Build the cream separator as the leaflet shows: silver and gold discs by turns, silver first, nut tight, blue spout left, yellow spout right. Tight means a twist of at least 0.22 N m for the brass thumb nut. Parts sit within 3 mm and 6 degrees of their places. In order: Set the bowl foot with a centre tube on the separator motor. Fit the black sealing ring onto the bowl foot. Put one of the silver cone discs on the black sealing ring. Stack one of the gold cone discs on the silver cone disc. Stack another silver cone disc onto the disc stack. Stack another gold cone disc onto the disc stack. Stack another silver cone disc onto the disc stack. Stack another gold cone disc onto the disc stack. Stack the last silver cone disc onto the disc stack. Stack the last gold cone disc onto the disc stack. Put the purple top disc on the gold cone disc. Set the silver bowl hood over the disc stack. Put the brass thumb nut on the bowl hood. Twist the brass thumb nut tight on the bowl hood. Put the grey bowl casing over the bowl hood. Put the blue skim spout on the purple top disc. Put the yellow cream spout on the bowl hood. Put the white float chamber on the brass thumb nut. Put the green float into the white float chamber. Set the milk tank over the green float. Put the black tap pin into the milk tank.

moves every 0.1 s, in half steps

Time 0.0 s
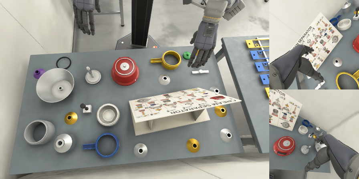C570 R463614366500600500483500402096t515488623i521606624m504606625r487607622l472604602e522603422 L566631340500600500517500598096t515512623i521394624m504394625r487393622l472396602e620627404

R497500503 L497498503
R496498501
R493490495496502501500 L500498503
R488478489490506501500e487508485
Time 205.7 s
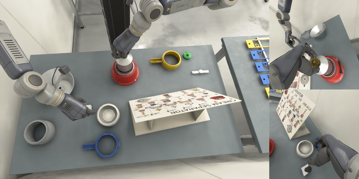C570 R454654286519596520572501431034t515513625i515581626m506543574r490540566l478539560e381576349 L491644348499600500581501558038t515479625i524427625m507427625r490460565l478461558e589597384

L501498499499406499500l500500502
L503498500499436499500m499500500
L503500503499476499500l501500501
L504502502500496497500
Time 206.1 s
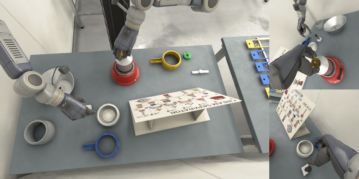C570 R454654286519596520572500431034t515513625i515581626m506543574r490540566l478539560e381576349 L491643348499600499554501584038t515480625i524427625m506427625r490460566l479461559e579610393

hold
hold
L501500504500504500500t500496500i500504500m500504500
L501500504500510500500t501495499i499502499m500502499
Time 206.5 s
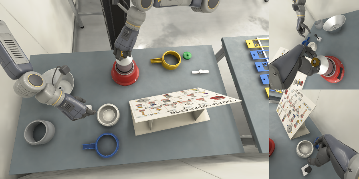C570 R454654286519596520572501431034t515513625i515581626m506543574r490540566l478539560e381576349 L491643348500600500556500583034t515478625i524429625m506429625r490460566l479461559e579610393

L501500501500512500500t501485497i499507499m500507498r500500498l500500498
L501500501500518500500t502476493i499510497m500510496r500500497
L500500503500550500500t502474492i499512497m500512496r500500497l501500497
L501502504500582500500t501477493i499510498m500511497r500500497
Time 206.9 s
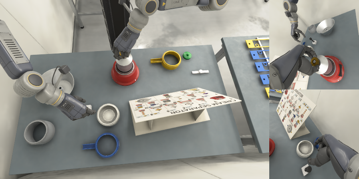C570 R454654286519596520572500431034t515513625i515581626m506543574r490540566l478539560e381576349 L491644348500600500578500563029t516475624i524432625m506430624r490460563l479461557e584604389

L501500504500590500500t501478494m500510497r500500497l501500498
L501500504500586500500t501480494i498508498r500500497l500500498
L500500503501584501500t500482495i498507498m500508497r500500497l500500498e499430439
L500500503501584501500t500484496i499506499m500507498r500500497l500500498
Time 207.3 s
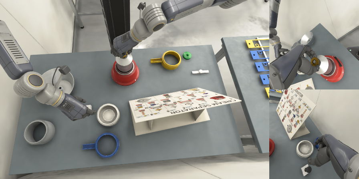C570 R454654286519596520572501431034t515513625i515581626m506543574r490540566l478539560e381576349 L491644348501600500600499503029t516475624i523431625m506430624r490460560l479460554e590585374

L500500503501586501500t500486496i499505499m500506498r500499497l500499498
L500500503501592501500l500499498
L500500503500600500500t499487497m500505499
L500500506500606500500t499486497r500499499l500499499e418484439
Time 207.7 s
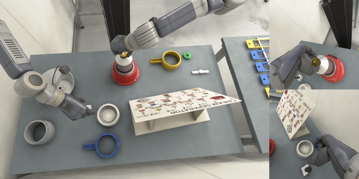C570 R454654286519596520572501431034t515513625i515581626m506543574r490540566l478539560e381576349 L492643348500600500577500436030t516475624i523431625m506430625r490459558l479459552e580582363

L500500506500606500500t499484496i500506498m500506498l500499499
L501500504501606499500e402474448
L501500504501606499500t499485496r499499499
L501500504501606499500t499484496i499506499m500507498e403472466
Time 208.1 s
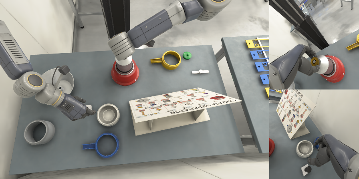C570 R454654286519596520572501431034t515513625i515581626m506543574r490540566l478539560e381576350 L491643348499600500508500400030t515475624i524431624m506430625r490458557l478458551e560577352

L503500506500602500500r499499499
L503500506500566497500t500483496i499507499r500499499
L503500506500524497500
Lt499484496
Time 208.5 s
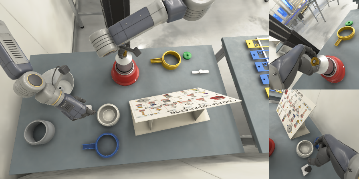C570 R454654286519596520572500431034t515513625i515581626m506543574r490540566l478539560e381576349 L491643348500600501470500405029t515475624i524431625m506430625r490457556l478458551e548574348

Lt499486496i499506498
Lt499487497m501507498
Li499505499m501506498
Lt499490498i499504500m500505499
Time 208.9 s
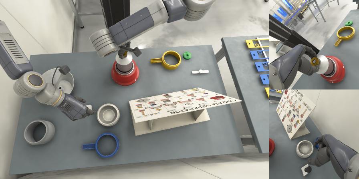C570 R454654286519596520572501431034t515513625i515581626m506543574r490540566l478539560e381576349 L492643348500600501470500405030t515475624i524431625m506430625r490457556l478458551e548574348

L501500504500496500500t500496500i500502500m499502500
L501500504500488500500t500501500i500499500m499499500
L501502504500454500500t500501500i500498500m500498500e535506506
L501502504500416500500t500501500i500497500m500497500
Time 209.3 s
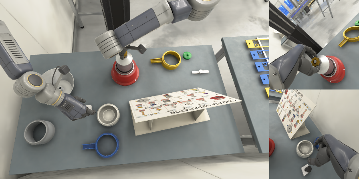C570 R454654286519596520572500431034t515513625i515581626m506543574r490540566l478539560e381576349 L491644348500600500495500400035t515479625i524430625m506429625r490457556l478458551e552575349

L503500503500398500500m500498500e590526529
L503498503500394500500
L503498503500392500500t501498499e598524549
L501498504499392501500t501498499
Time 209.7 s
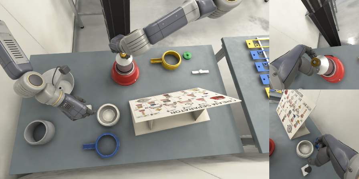C570 R454654286519596520572501431034t515513625i515581626m506543574r490540566l478539560e381576349 L492644348501600500569500427037t514479624i524428625m506427625r490457556l478458551e572580358

L498498504499394501500t502498499e582518558
L499498501500396500500
L500498503500402500500
L500498503499410501500e539532559
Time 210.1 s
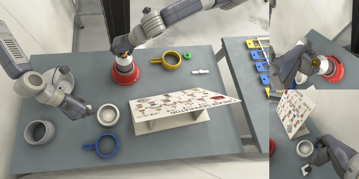C570 R454654286519596520572501431034t515513625i515581626m506543574r490540566l478539560e381576350 L491644348501600500600499495036t516478624i524428625m506427625r490457556l478458551e587583370

L500498503499414501500t500499500
L500500503499416501500e505562560
L500500503500416500500
L501500501500408500500t499500501
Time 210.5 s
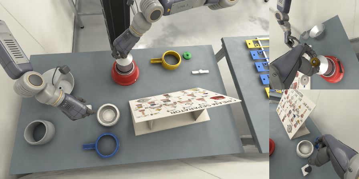C570 R454654286519596520572501431034t515513625i515581626m506543574r490540566l478539560e381576349 L491644348499600501583500556036t516478624i524428625m506427625r490457556l478458551e589597383

L500498500499404499500
L500498500499432499500
L503500500499472499500
L504502502
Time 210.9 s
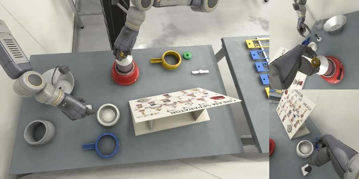C570 R454654286519596520572500431034t515513625i515581626m506543574r490540566l478539560e381576349 L491643348499600500554501584036t515479625i524428625m506427625r490457556l478458551e579610393

Lt500500499
Lt500499499
hold
Lt500499500i499501500m501502500r500502510l501503509
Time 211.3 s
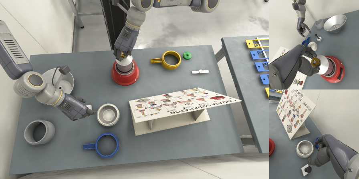C570 R454654286519596520572501431034t515513625i515581626m506543574r490540566l478539560e381576349 L491644348499600500554500584036t515478624i524428625m506427625r490457556l478459551e579610393

L501500504500506500500t501494499i499503499m501503499l501502508
L500500503500510500500t501483497i499508499m500508498r500501505l500501504
L501498501500512500500t502472492i499513497m499513496r500500497l500499498
L501498501500526500500t503470490i498513497m499514495r500500497
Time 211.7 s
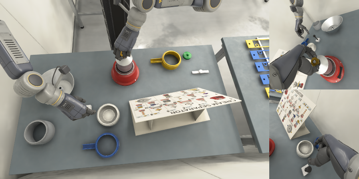C570 R454654286519596520572501431034t515513625i515581626m506543574r490540566l478539560e381576349 L491644348500600500562500579029t516474624i524432625m506430625r490459562l478460556e581609392

L500500503500560500500t502472490i498513496m500515495r500500497l501499498
L501502504500586500500t501476492i499512497m500513496r500500497l501499498
L503500503500590500500t500479494i499510498m500511497l500499498
L503500503500586500500t500482495i499509498m500509497r500499497l500500498
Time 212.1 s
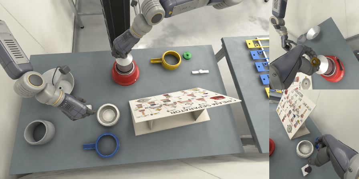C570 R454654286519596520572501431034t515513625i515581626m506543574r490540566l478539560e381576349 L491644348501600500596499529029t516474624i524432625m506430625r490459559l479459554e590592380

L500500503501584501500t499484496i499507499m500508498l500500498
L500500503501584501500t499487497i499506499m500506498r500499498l500499498
L500500503501588501500t499489498i500504499m500505499
L500500503500596500500t498490498i500503499r500499499l500499499
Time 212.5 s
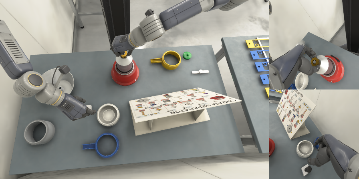C570 R454654286519596520572501431034t515513625i515581626m506543574r490540566l478539560e381576349 L491644348500600500594500465030t516476624i524432625m506430625r490458557l478458552e586582368

L500500503500602500500t498491498m501504499
L500500503501606501500r499499499e414488443
L500500506501598501500i499502500
L500500506500572500500t498490498i499503500e434480462
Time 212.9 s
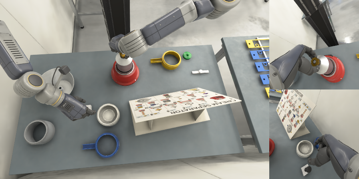C570 R454654286519596520572501431034t515513625i515581626m506543574r490540566l478539560e381576349 L491644348499600500547500412030t516476624i524432625m507430625r490457556l478458551e570580356

L500500506501548499500t498489497
L501500504501536499500i500504499
L501500504500534500500t498490498
L501500504500536500500t498490498
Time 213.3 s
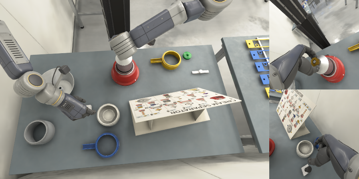C570 R454654286519596520572501431034t515513625i515581626m506543574r490540566l478539560e381576349 L491644348499600500520500402030t515476624i524432625m507430625r489457556l478458551e561577352

L501500504500536500500t499488497i499504499m500506498
L501500504500536500500e464486487
L501500504500536497500
L501500504499536499500t499487497i499505499
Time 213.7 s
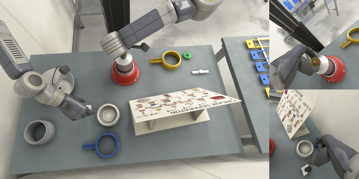C570 R454654286519596520572501431034t515513625i515581626m506543574r490540566l478539560e381576349 L491644348500600500493500400030t515476624i524432625m507430625r489457556l478458551e554575350

L503500506500536500500
L504500504500534500500
L503500503500530500500
L501500504500518500500
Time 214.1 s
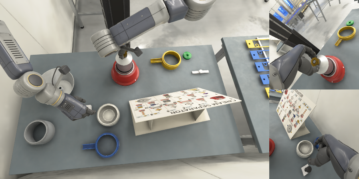C570 R454654286519596520572501431034t515513625i515581626m506543574r490540566l478539560e381576349 L491644348500600500470500405030t515476624i523432625m507430625r489457556l478458551e549574348

hold
hold
L501500504500494500500t499491498i500503499m500504499
L501500504500484500500t500498500i500501500m500501500e508498500
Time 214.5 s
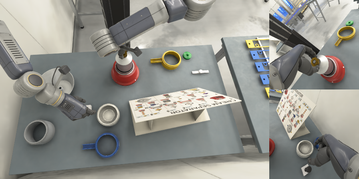C570 R454654286519596520572501431034t515513625i515581626m506543574r490540566l478539560e381576349 L491644348500600500473500404030t515476624i524432625m507430625r489457556l478458551e548574348

L501502504500450500500t500501500i500499500m500499500
L501502504500412500500t501502500i500497500m500498500e574522520
L501500504500396500500t501501500m500497500
L503498503500394500500t501500500m500498500e594526539
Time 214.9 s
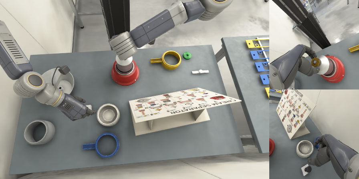C570 R454654286519596520572501431034t515513625i515581626m506543574r490540566l478539560e381576349 L491644348500600500536500407037t515480624i524430625m507427625r489457556l478458551e562578353

L503498503500394500500
L501498504500394500500e590522556
L500498503499394501500
L499500501499396501500e573508555
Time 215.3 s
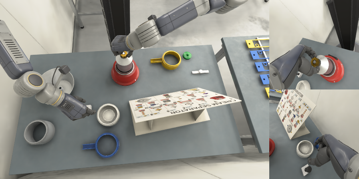C570 R454654286519596520572501431034t515513625i515581626m506543574r490540566l478539560e381576350 L491644348501600500592499462037t515479624i524429625m507427625r489457556l478458551e581582365

L500500503499402501500e555510550
L500498503500410500500e538534557
L500498503501414501500i500498500r500501502l500501502
L500500503500416500500r500502503l500502503e504560558
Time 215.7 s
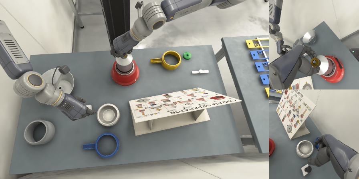C570 R454654286519596520572501431034t515513625i515581626m506543574r490540566l478539560e381576350 L491644348500600501596500529037t515479624i524428625m507427625r490458557l478459552e590588377

L500500503499416499500r501503503l501501503
L501500501499408499500r501502503l500500503
L501498499497404500500r500500502
L503498500497436500500r500500502l500500502
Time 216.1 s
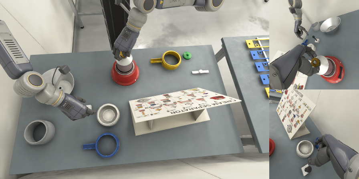C570 R454654286519596520572500431034t515513625i515581626m506543574r490540566l478539560e381576349 L491643348499600500558501581038t515480624i524427625m507427625r490460561l478459556e582607391

L503500503499476499500r500500502
Lr500500502l501500501
L503502500501500499500r500500502
Lr500500502l500500501
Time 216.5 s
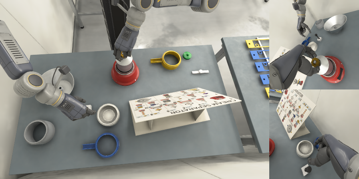C570 R454654286519596520572501431034t515513625i515581626m506543574r490540566l478539560e381576349 L491644348499600500554500584038t515480624i524427625m507427625r490460563l478459557e579610393

L501500504l500501501
Li500503500m499504500r500499503l501502503
L501500504500504500500i500504500m499505500
L501500504500510500500i500504500m500504500
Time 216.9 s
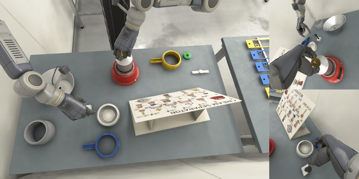C570 R454654286519596520572500431034t515513625i515581626m506543574r490540566l478539560e381576349 L491644348500600500556500583035t515479624i524430625m506430626r490460566l479461560e579610393

L501500501500512500500t500491499m500503499r500500499l500500499
L503500503500516500500t501481496i499506499m500507497r500500497l500500497
L501500504500544500500t501485497i499504499m500505498
L501502504500576500500t500486497i499505499m500506498r500500497l501500497
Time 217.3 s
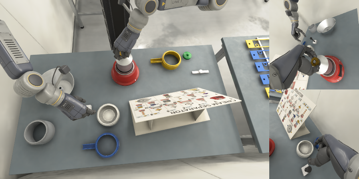C570 R454654286519596520572500431034t515513625i515581626m506543574r490540566l478539560e381576349 L491644348500600500576500565030t516476624i523432625m506430625r490460564l479461557e584605389

L501500504500588500500m500507498r500500497
L501500504500586500500t500486496i499506498l501499498
L500500503501584501500t500483496i499508498m500510497r500500497l500500498
L500500503501584501500t500482496l500500498e485452447
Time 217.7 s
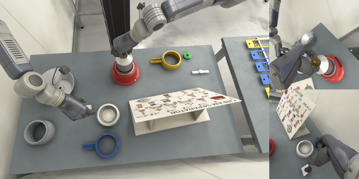C570 R454654286519596520572501431034t515513625i515581626m506543574r490540566l478539560e381576349 L491644348501600500600499506030t516476624i523432625m506431625r491460560l479461554e590584374

L500500503501584501500r499500497l500500498
L501500504501590501500t499483496m500508498l500499498
L501500504500600500500t499485496i499506499m500507498r500499498
L500500506500604500500t499487497i500505499m500506498l500499499e421488442
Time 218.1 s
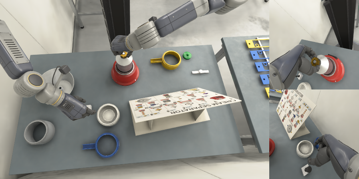C570 R454654286519596520572501431034t515513625i515581626m506543574r490540566l478539560e381576349 L491644348500600499579500439030t516476624i523432625m506431625r490459558l479460552e580582363

L500500506501606499500t499488497i500504499r500499499l500499499
L501500504501606499500t498489497m500505498r499499499e402478448
L503500506501606499500t498490498l500499499
L503500506501606499500r500499499e401474465
